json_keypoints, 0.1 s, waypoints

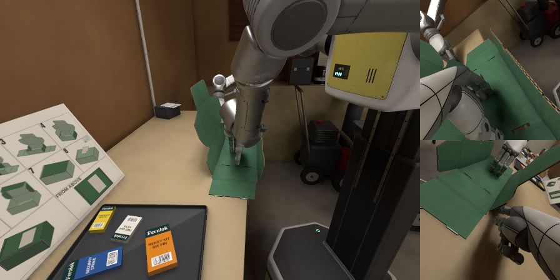R 418 -472 857, -3 -6 -100, 33 94 -7, 0, tips 31 105 101, 28 151 110, 6 37 82, -11 34 77. L 431 -122 868, 1 0 -100, 28 96 0, 68, tips 12 -9 134, 25 -93 135, 6 -92 135, -11 -93 132. Camera 636 527 1263, -14 -89 -43, -98 17 -4
{"right": {"points": [421.6, -464.0, 977.0, 415.0, -481.1, 858.0, 421.6, -462.3, 856.6], "thumb": [30.5, 105.0, 100.6], "index": [28.3, 150.8, 109.8], "middle": [5.6, 37.1, 82.3], "ring": [-10.7, 33.8, 76.7]}, "left": {"points": [430.1, -121.1, 988.2, 443.3, -79.4, 868.1, 418.3, -163.7, 868.2], "thumb": [11.7, -8.5, 134.2], "index": [25.0, -92.8, 135.2], "middle": [6.4, -92.4, 134.9], "ring": [-11.1, -93.5, 131.6]}}

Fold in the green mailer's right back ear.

{"right": {"points": [411.9, -458.6, 980.9, 405.4, -476.9, 862.0, 411.9, -458.1, 860.5], "thumb": [30.8, 105.0, 100.7], "index": [28.4, 151.1, 109.4], "middle": [5.6, 37.2, 82.3], "ring": [-10.8, 34.1, 77.4]}, "left": {"points": [430.7, -120.0, 979.8, 443.0, -78.9, 859.8, 419.2, -161.2, 859.7], "thumb": [11.7, -11.7, 134.4], "index": [24.4, -92.9, 135.4], "middle": [7.4, -94.4, 136.9], "ring": [-11.1, -93.8, 131.6]}}
